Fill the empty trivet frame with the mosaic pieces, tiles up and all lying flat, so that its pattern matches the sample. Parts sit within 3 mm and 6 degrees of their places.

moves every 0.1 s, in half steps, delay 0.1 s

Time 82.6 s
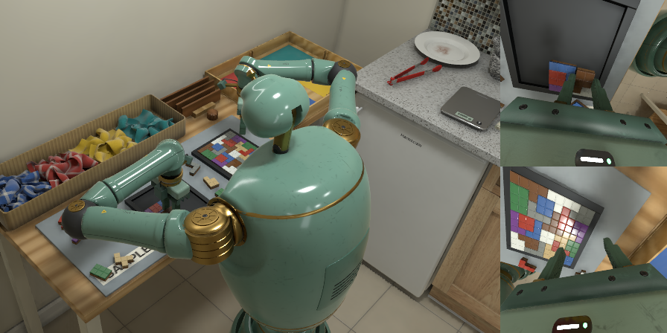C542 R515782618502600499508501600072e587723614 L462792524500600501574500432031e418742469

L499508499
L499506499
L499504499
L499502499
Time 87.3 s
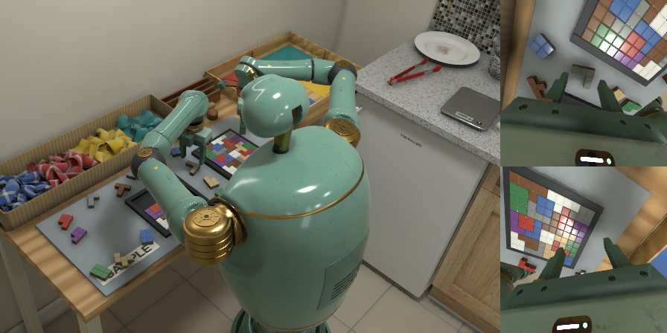C542 R515782618502600499508501600072e587723614 L474791583500600500591500459056e453738515

L502512509503498500500
L500510500
L499504499
L500502497
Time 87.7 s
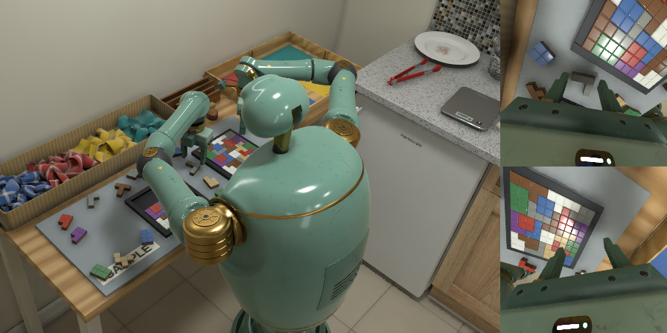C542 R515782618502600499508501600072e587723614 L474793584500600501592500460056e454739515

hold
hold
hold
L500504500
L500510500500502500500
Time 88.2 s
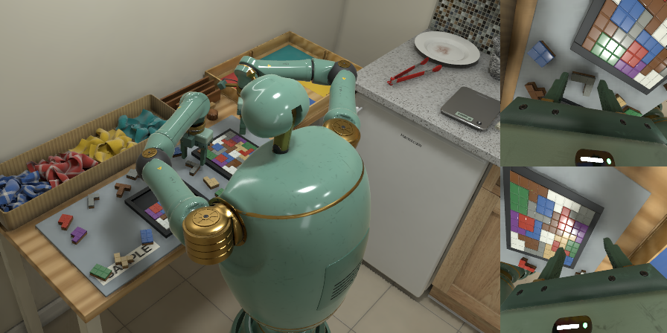C542 R515782618502600499508501600072e587723614 L474794584500600501591501460056e453739515

L501512499
L501512499
L501510499
L500508500
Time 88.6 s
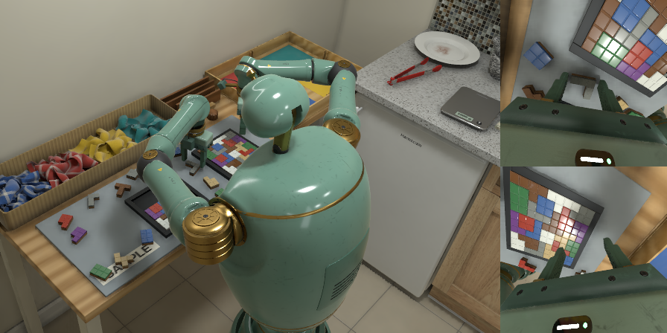C542 R515782618502600499508501600072e587723614 L474796584500600501591500459056e454741515

hold
hold
L501498499
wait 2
L500498500500500500497
L500498500500500500497
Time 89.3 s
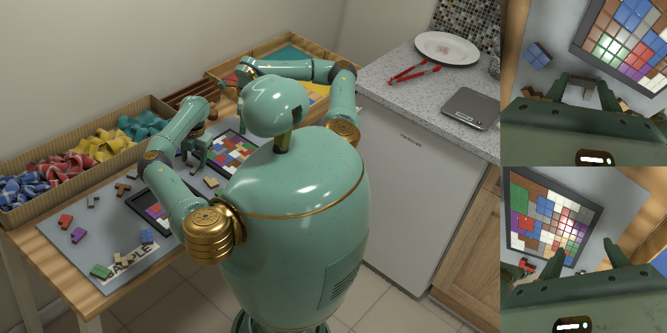C542 R515782618502600499508501600072e587723614 L474797584500600501591501459056e454741515

L501498499500500500497
hold
L500500500500500500497
L500500500
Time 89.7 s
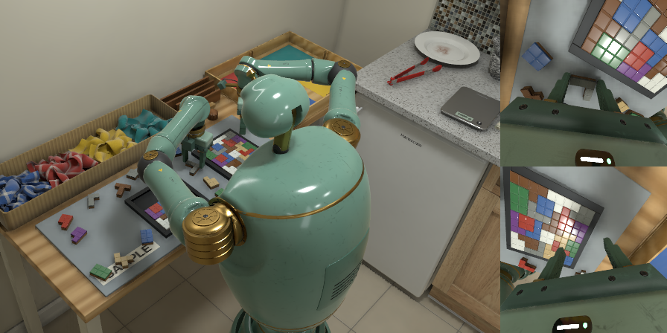C542 R515782618502600499508501600072e587723614 L474797584500600501591500459050e454741515

L501500499500500500497
hold
L501500499500500500497
L500500500500500500497
L500500500500500500497
L499500499501500501497
L500500497501500501497
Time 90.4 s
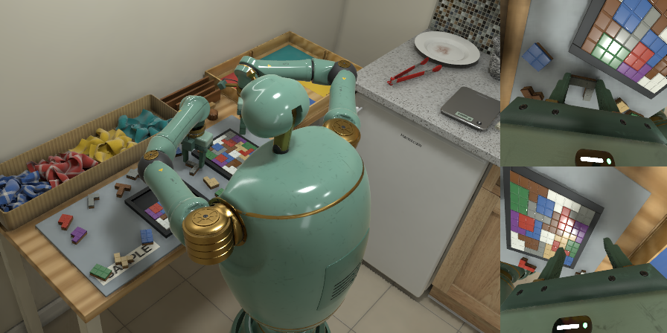C542 R515782618502600499508501600072e587723614 L474797584500600501591500459047e455741515

L500500497500500500497
L500500500500500500497
L500500500500500500497
L500498500
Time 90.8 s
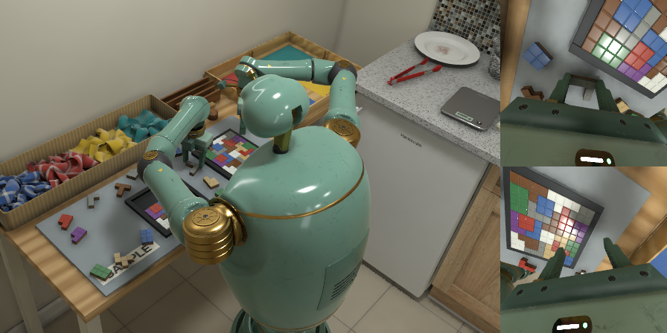C542 R515782618502600499508501600072e587723614 L474797584500600501591501459047e454741515

L500492500500500500497
L500484500500500500497
L501476499500500500497
L503470497500500500497
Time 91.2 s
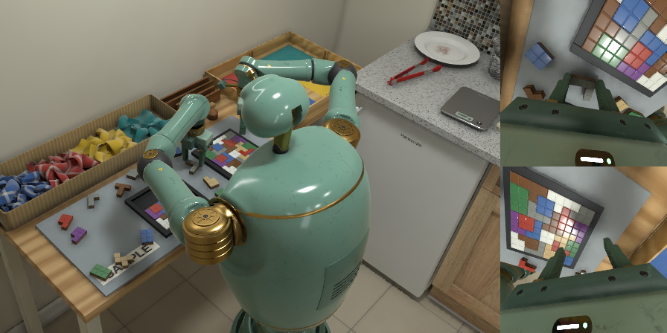C542 R515782618502600499508501600072e587723614 L474795584500600501591501459047e454740515

L499470484500502500497
L496474466500506500497
R500498497 L493478444500508500497
L496482426500512500497
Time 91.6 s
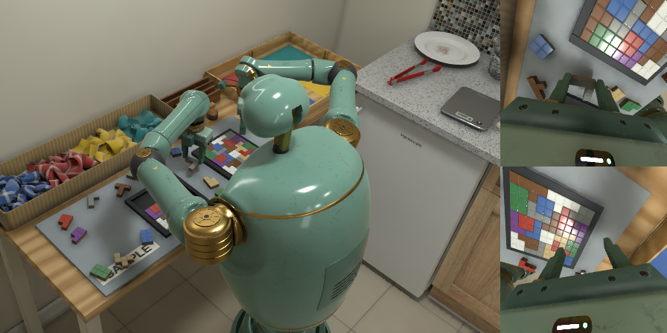C542 R515782618502600499508501600072e587723614 L474789579500600502590501456047e450738513

L495488413500514500497e436504447
L492494408497516500500e439506441
L492498405497516500500e444504440
L491498403497516500500e447502438
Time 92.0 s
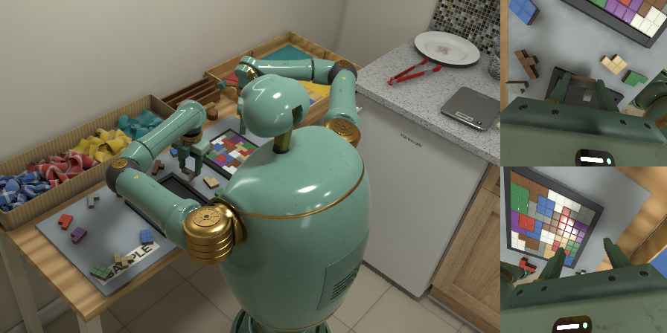C542 R515782618502600499508501600072e587722614 L472787562500600503585502447047e437738502

L493500402497516500500
L491502400497516500500
L491504406497516500500
L492506416497514500500
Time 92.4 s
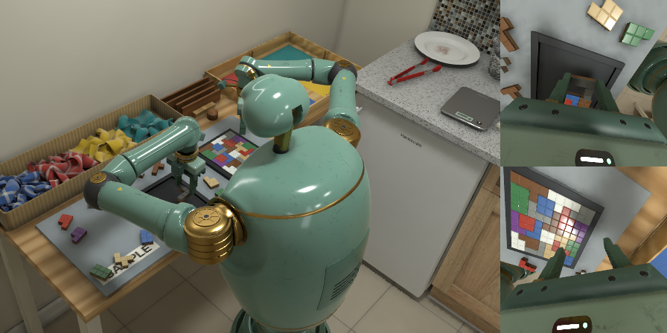C542 R515782618502600499508501600072e587722614 L470787542499600503578502438047e426738489

L494510433497510500500
L496510450499506499500
L499512472499504499500
L498512489
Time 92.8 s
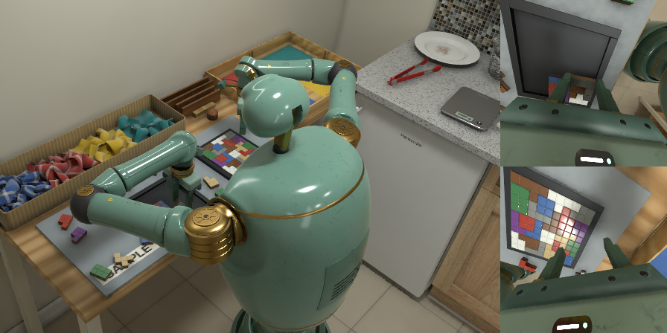C542 R515782618502600499508501600072e587722614 L469789530500600502574501433047e421739478

L500510497
L500506500
hold
hold
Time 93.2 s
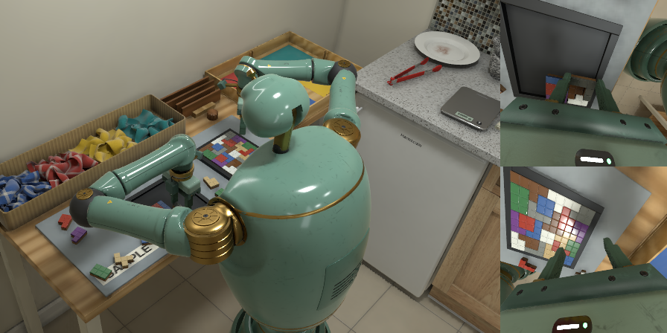C542 R515782618502600499508501600072e587722614 L469791529500600502574501432047e420741477

hold
L500502497
L500504497
L503506497
L501508499
L501508499
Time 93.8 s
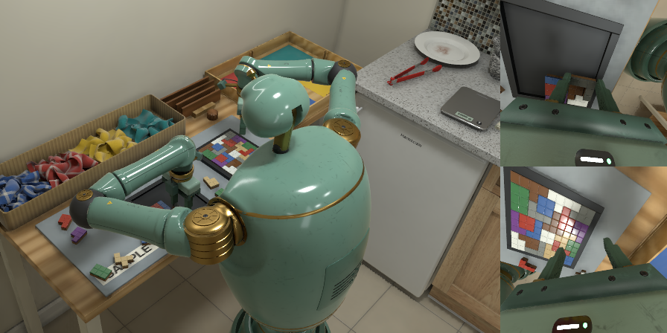C542 R515782618502600499508501600072e587722614 L469792529500600502574501433047e420742477

L500508497e501516499
L502508496e503518497
L502508496e501510499
L502506496
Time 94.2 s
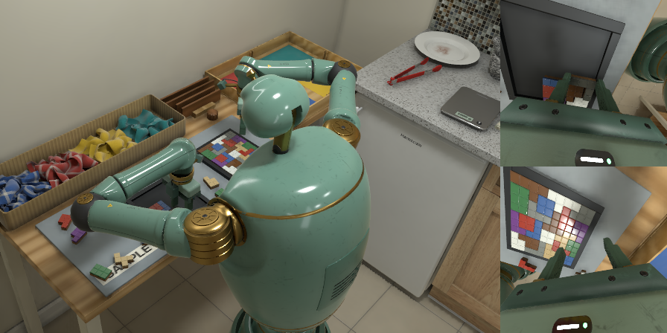C542 R515782618502600499508501600072e587723614 L469794529500600502574501432047e421744476

L502506496500500500497
L502506496500500500497
L502504496
hold
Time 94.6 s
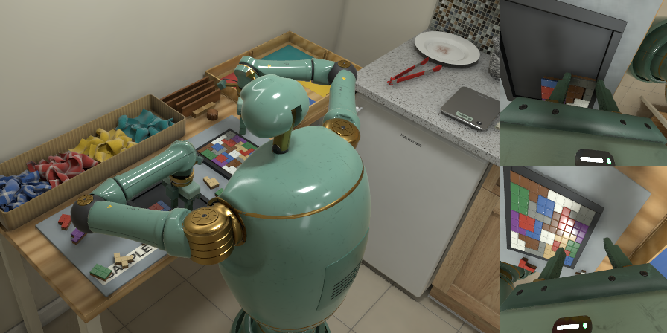C542 R515782618502600499508501600072e587723614 L469795528500600502573502432047e421745476

L503502497499500499497
L503502497499500499497
hold
L501498499500500500500
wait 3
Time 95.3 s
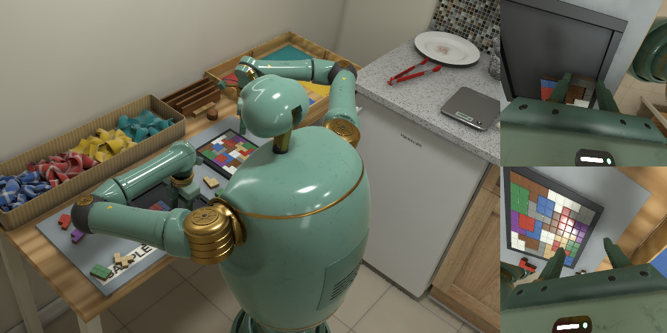C542 R515782618502600499508501600072e587723614 L469796528500600502573501432047e421745476

hold
hold
L501500499500500500515
L501500499500500500507
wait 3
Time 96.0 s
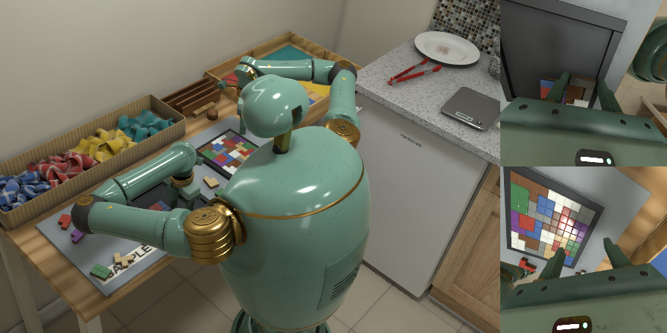C542 R515782618502600499508501600072e587723614 L469796528500600502573501432054e421745476

hold
L500496500
L499494499
L499490499
L500486500
L501482501
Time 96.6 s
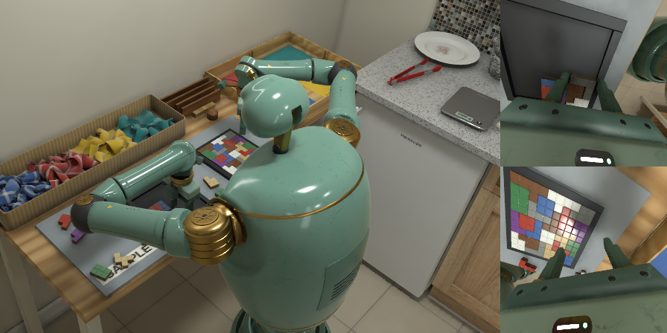C542 R515782618502600499508501600072e587723614 L469794528500600502573501432054e421744476

L503484500
L501488499
hold
hold
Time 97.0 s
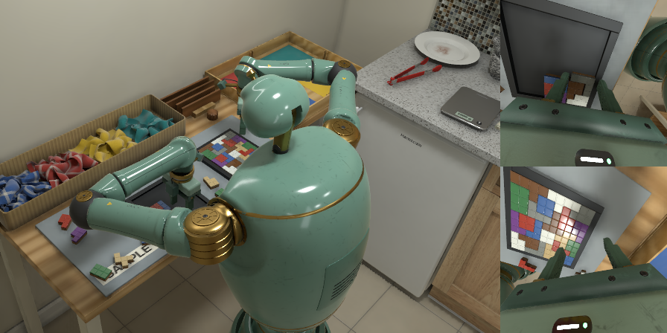C542 R515782618502600499508501600072e587723614 L469792528500600502573501432054e420742477

hold
L492494491500506500497
L484490479500512500497
L472488466500520500497
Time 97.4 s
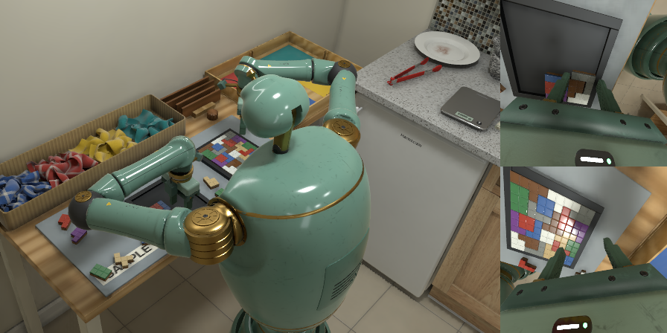C542 R515782618502600499508501600072e587723614 L468791527500600502572501430051e420742476

L466490456500526500500
L459492448500532500497
L455494444500534500500e487512423
L454498442499536501497
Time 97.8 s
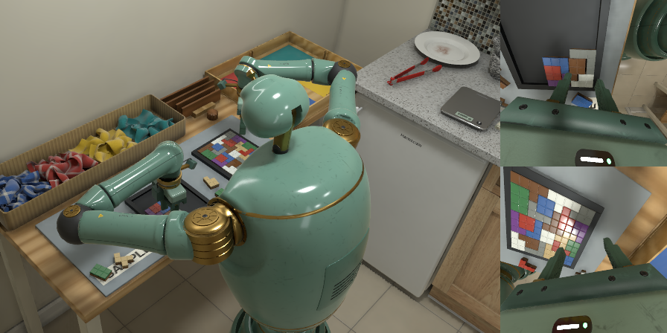C542 R515782618502600499508501600072e587723614 L460789518500600502556502417045e416741464

L452500444499536501500
L452500444500536500500
L451498442500536500500
L452498441499536501500
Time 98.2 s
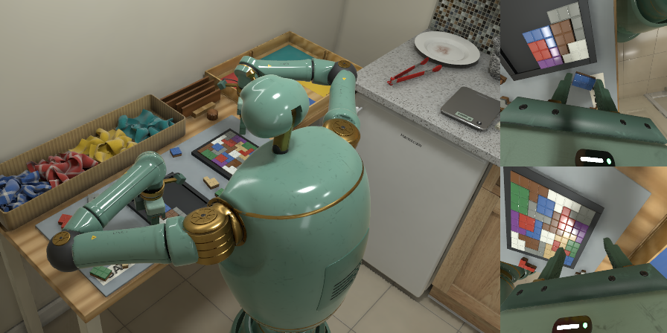C542 R515782618502600499508501600072e587723614 L448789505501600502530502404042e415744441

L454498442499536501500
L452500444500536500497
L452500444500536500500
L453500445499536501497
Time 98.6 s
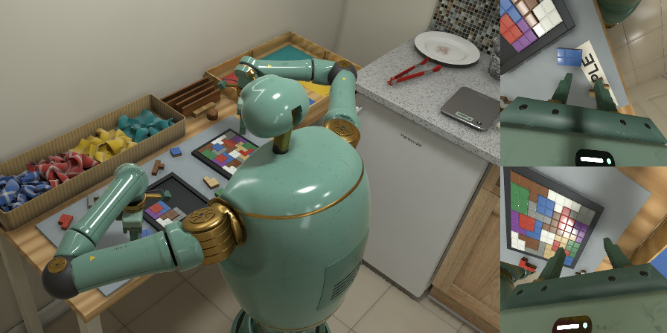C542 R515782618502600499508501600072e587723614 L440789495502600502507502400042e417743428

L453502445499536501500
L452502444500536500500
L452500444501536501500
L456502445501532501500
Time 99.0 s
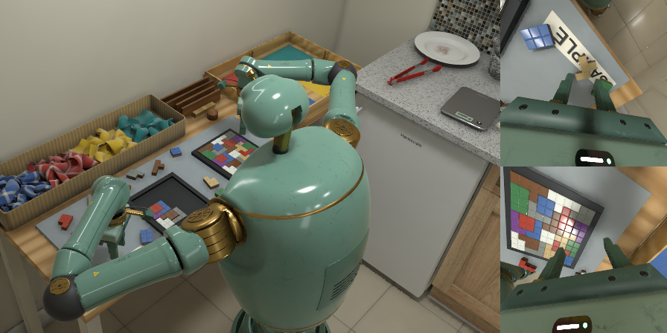C542 R515782618502600499508501600072e587723614 L430789484502600501481502402039e423739413

L463506450500528500500
L471508462500524500500
L479510473499518501500
L489512485
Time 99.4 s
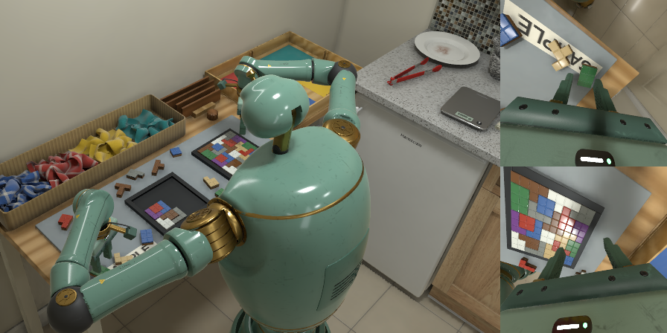C542 R515782618502600499508501600072e587723614 L423791475502600501462502407039e429733402

L496512496500502500500
L500508500
L503506500
hold
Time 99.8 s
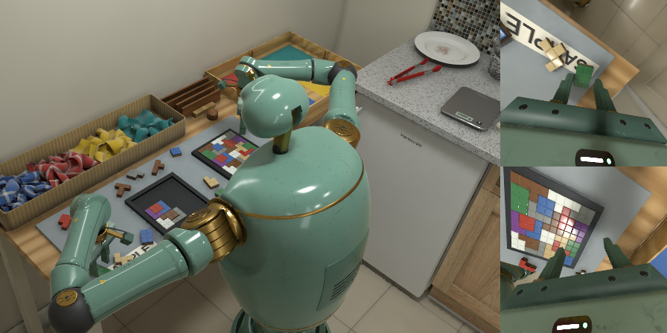C542 R515782618502600499508501600072e587723614 L422793474502600501460502408039e429733401

hold
hold
L500506503
L500512503
L501516501
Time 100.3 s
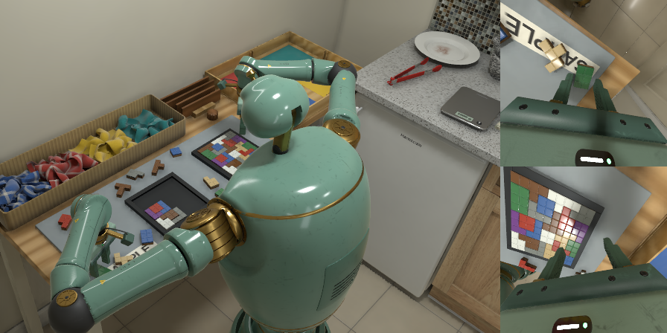C542 R515782618502600499508501600072e587723614 L422794474502600501460502408039e429733401

L500514500
L500512500
L500508500
hold
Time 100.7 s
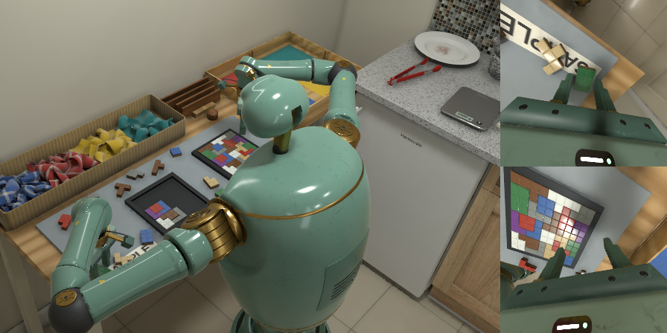C542 R515782618502600499508501600072e587723614 L422797474502600501460502408039e429734401

hold
hold
L501500499500500500497
L500498500500500500497
hold
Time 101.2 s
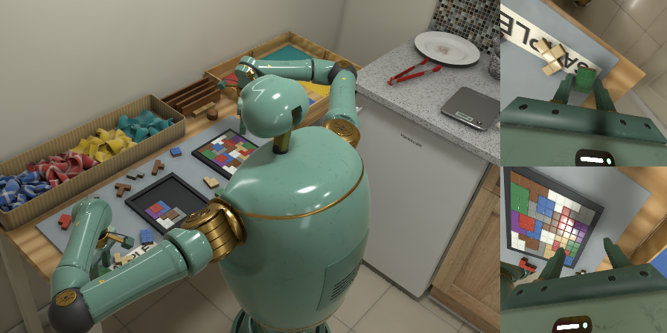C542 R515782618502600499508501600072e587723614 L422798474502600501460502408036e429734401

L500498500500500500497
hold
L501500499500500500497
hold
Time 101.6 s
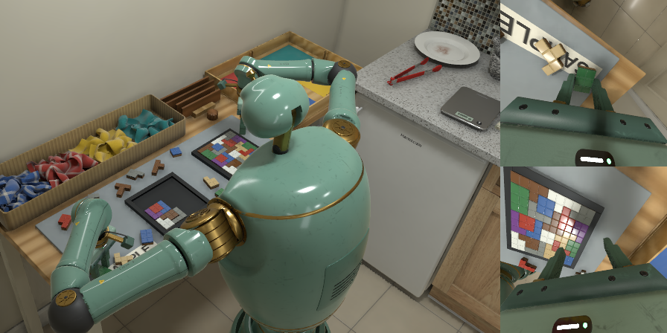C542 R515782618502600499508501600072e587723614 L422797474502600501460502408031e429734402

L500500500500500500497
hold
L500500500500500500497
L501500499500500500497
L501500499500500500497
L501500499500500500497
L500500500500500500497
L500500500500500500497
L500500500501500501497
L500500500501500501497
